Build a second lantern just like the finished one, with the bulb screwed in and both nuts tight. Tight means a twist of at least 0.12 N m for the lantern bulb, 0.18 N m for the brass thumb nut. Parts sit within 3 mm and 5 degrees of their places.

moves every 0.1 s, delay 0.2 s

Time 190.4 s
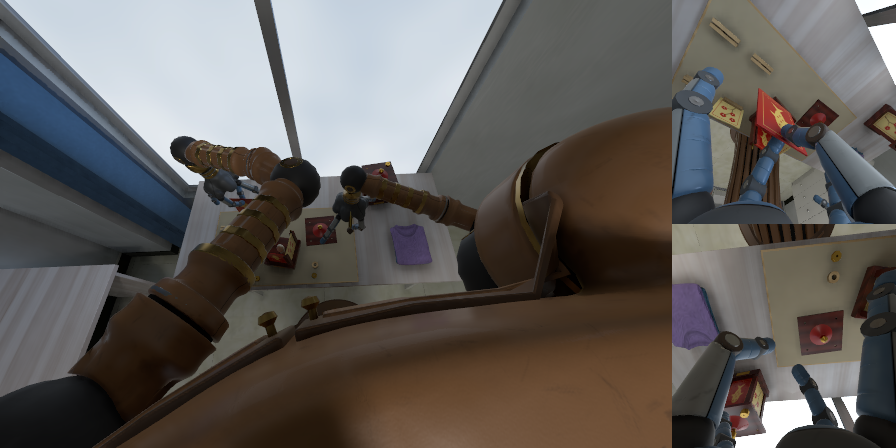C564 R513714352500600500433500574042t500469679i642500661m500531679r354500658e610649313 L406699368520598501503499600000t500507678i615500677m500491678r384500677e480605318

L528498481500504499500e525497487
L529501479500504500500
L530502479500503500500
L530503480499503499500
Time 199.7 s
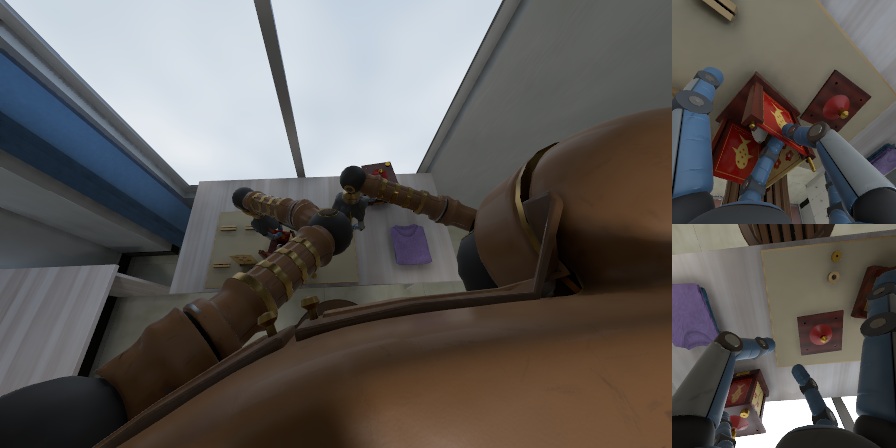C564 R513715352500600500433500574042t500469679i642500661m500531679r354500658e609649313 L435741352521598500515497599002t500510678i615500677m500488679r384500677e496624298

Lt500510501i520500489m500490500r483500491
Li523500486m500493501r483500490
Li515500489r486500490
Li512500491r486500490
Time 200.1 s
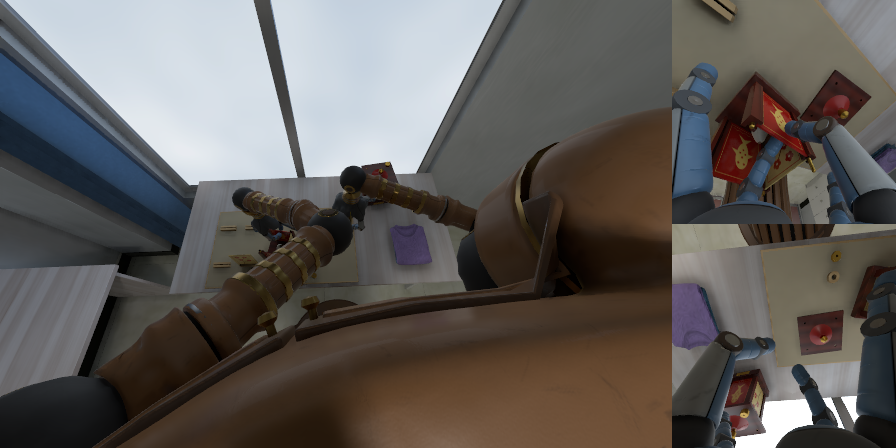C564 R513715352500600500433500574042t500469679i642500661m500531679r354500658e609649313 L435741352521598500515497599018t500519678i629500670m500481678r372500671e496624298

Li508500494r489500491
L500498499r493500494
L500495499
L500489499i502500498r498500498
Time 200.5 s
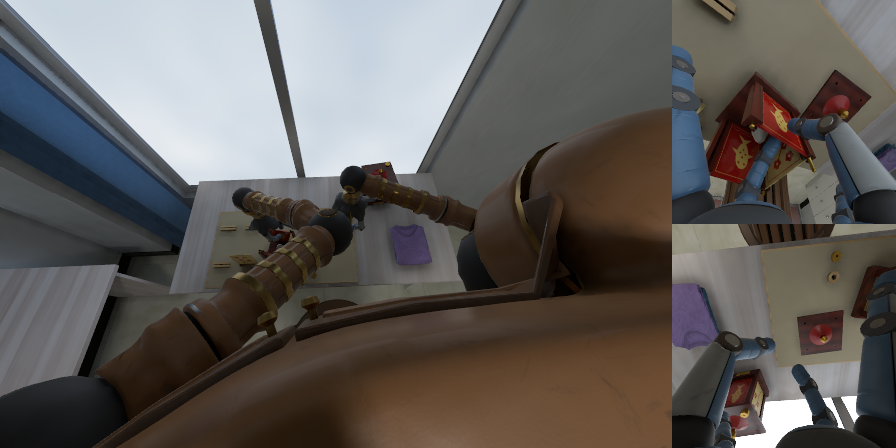C564 R513715352500600500433500574042t500469679i642500661m500531679r354500658e609649313 L435741352521598500515497599022t500521679i644500659m500479679r358500661e496624298

L499482498
L499473498500500499500
L498466499499500498500
L496466499499500498500
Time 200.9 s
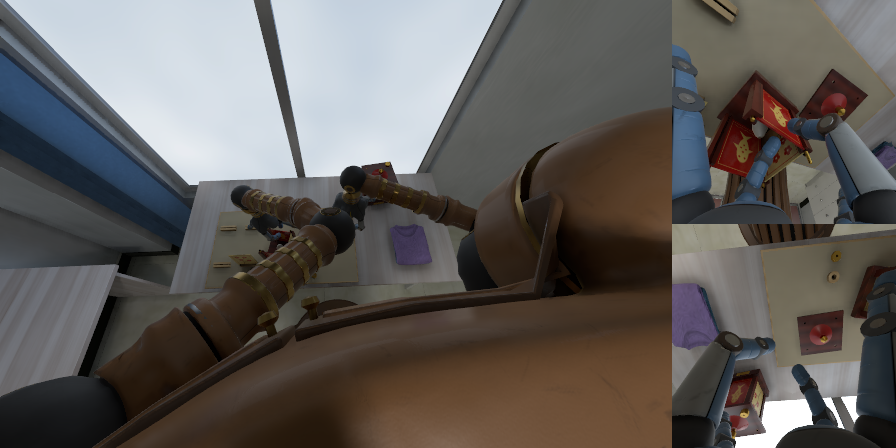C564 R513715352500600500433500574042t500469679i642500661m500531679r354500658e609649313 L435735352521598500515497599022t500521679i644500659m500479679r354500658e499621298

L494473500499500498500
L490483498499500497500
L484493495498500496500
L476500490498499495500
